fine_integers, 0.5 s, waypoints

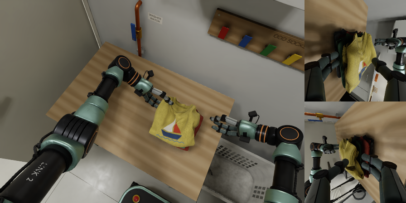R 590 -34 918, 0 85 -53, 0 -53 -85, 30, tips 0 -24 146, 12 23 146, -12 23 147. L 574 190 897, 0 -84 -54, -1 -54 84, 80, tips 0 49 145, 12 -48 147, -12 -48 147. Base. Camera 275 97 1608, 36 18 -91, 48 -88 2
59046,-3352,91844,-21291,-42,37,3007,0,-2421,14563,1151,2315,14646,-1152,2277,14675,57371,18972,89668,21394,-108,119,7964,0,4893,14544,1151,-4812,14680,-1152,-4750,14650,0,0,0

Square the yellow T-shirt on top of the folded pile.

59038,-3334,91859,-21290,-44,39,2985,0,-2366,14559,1152,2327,14641,-1151,2335,14670,57432,18293,89648,21386,-108,123,8034,0,4952,14543,1152,-4750,14681,-1151,-4788,14649,-3,4,0
